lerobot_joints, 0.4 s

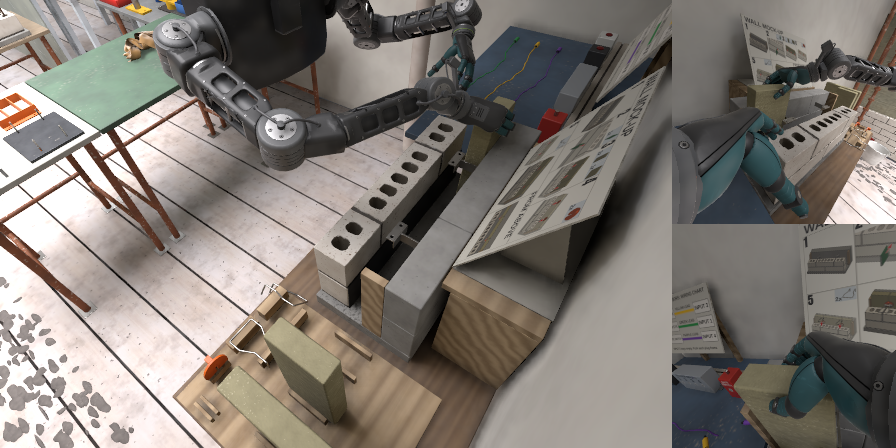R joints 72 1 -83 77 43 -38 94, 548 281 1064, -12 74 -67, 98 18 2, 43, tips 15 16 124, 21 75 125, 3 75 125, -13 75 121. L joints -29 34 45 122 103 -86 -5, 323 370 1040, -14 -70 -70, -96 27 -9, 96, tips 15 12 123, 21 -106 124, 4 -106 125, -13 -107 122. Torso joints 401. Base. Camera 905 -542 1672, -50 39 -78, 67 74 -6
{"right_j1.pos": 72.3, "right_j2.pos": 0.8, "right_j3.pos": -83.3, "right_j4.pos": 76.9, "right_j5.pos": 43.2, "right_j6.pos": -38.3, "right_j7.pos": 94.1, "right_grip.pos": 45, "right_thumb_x.pos": 14.6, "right_thumb_y.pos": 16.3, "right_thumb_z.pos": 124.3, "right_index_x.pos": 20.5, "right_index_y.pos": 74.6, "right_index_z.pos": 125.1, "right_middle_x.pos": 3.4, "right_middle_y.pos": 74.8, "right_middle_z.pos": 125.1, "right_ring_x.pos": -12.8, "right_ring_y.pos": 74.7, "right_ring_z.pos": 121.4, "left_j1.pos": -29.1, "left_j2.pos": 34.3, "left_j3.pos": 45.4, "left_j4.pos": 121.8, "left_j5.pos": 102.8, "left_j6.pos": -85.5, "left_j7.pos": -5.1, "left_grip.pos": 100, "left_thumb_x.pos": 15.1, "left_thumb_y.pos": 12.0, "left_thumb_z.pos": 123.1, "left_index_x.pos": 21.1, "left_index_y.pos": -105.7, "left_index_z.pos": 124.2, "left_middle_x.pos": 4.0, "left_middle_y.pos": -106.2, "left_middle_z.pos": 125.3, "left_ring_x.pos": -12.5, "left_ring_y.pos": -106.9, "left_ring_z.pos": 121.5, "t1.pos": 400.6, "forward.pos": 0.0, "left.pos": 0.0, "turn_left.pos": 0.0}

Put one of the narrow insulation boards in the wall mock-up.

{"right_j1.pos": 71.0, "right_j2.pos": 0.7, "right_j3.pos": -83.6, "right_j4.pos": 76.4, "right_j5.pos": 41.4, "right_j6.pos": -37.5, "right_j7.pos": 94.5, "right_grip.pos": 30, "right_thumb_x.pos": 16.7, "right_thumb_y.pos": 62.2, "right_thumb_z.pos": 106.5, "right_index_x.pos": 20.2, "right_index_y.pos": 47.7, "right_index_z.pos": 117.0, "right_middle_x.pos": 4.1, "right_middle_y.pos": 60.1, "right_middle_z.pos": 120.8, "right_ring_x.pos": -12.2, "right_ring_y.pos": 67.5, "right_ring_z.pos": 119.9, "left_j1.pos": -29.1, "left_j2.pos": 34.3, "left_j3.pos": 45.3, "left_j4.pos": 121.7, "left_j5.pos": 102.8, "left_j6.pos": -85.5, "left_j7.pos": -5.1, "left_grip.pos": 100, "left_thumb_x.pos": 15.0, "left_thumb_y.pos": 12.0, "left_thumb_z.pos": 123.1, "left_index_x.pos": 21.1, "left_index_y.pos": -105.6, "left_index_z.pos": 124.2, "left_middle_x.pos": 4.0, "left_middle_y.pos": -106.2, "left_middle_z.pos": 125.3, "left_ring_x.pos": -12.6, "left_ring_y.pos": -106.9, "left_ring_z.pos": 121.5, "t1.pos": 400.6, "forward.pos": 0.0, "left.pos": -0.1, "turn_left.pos": 0.0}
